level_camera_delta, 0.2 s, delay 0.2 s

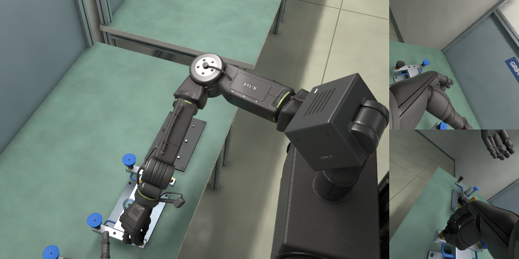R -137 1021 426, 0 100 -8, -65 -6 -76, 15, tips 12 25 104, 22 51 106, 4 53 105, -9 36 47, -18 35 43. L -215 808 310, -43 6 90, 81 -41 41, 81, tips 13 10 103, 18 -89 104, 3 -89 105, -11 -90 102, -24 -88 86. Base. Camera 1942, 1 79 61, 100 -1 0

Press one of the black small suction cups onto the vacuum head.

R500496500500500500485t502512497i498492497m501495498r500499500l500500500 L500500500500500500500 B500500500
